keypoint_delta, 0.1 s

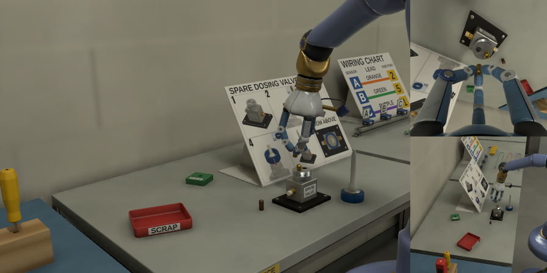R 209 305 1032, -16 98 11, -79 -7 -61, 6, tips 0 -12 146, 11 6 146, -8 4 146. Camera 443, -1 25 97, 100 4 0

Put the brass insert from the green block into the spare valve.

R517508496500500491510501497t500512494i488489492m511494493
